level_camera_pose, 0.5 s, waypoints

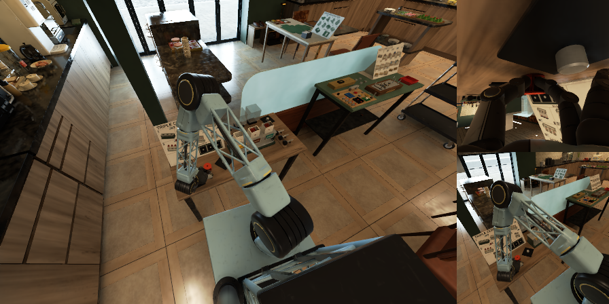R -152 914 515, 23 69 68, -92 -8 39, 6, tips 0 -16 176, 30 121 160, 0 13 178, -30 125 157. Base. Camera 938, 0 80 60, 100 0 0
R462728379523569568408492539006t500500500i500500500m500500500r500500500 B500500500

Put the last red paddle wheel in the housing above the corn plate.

R462728379523569568408492539000t500507498i500501499m500490497r500496504
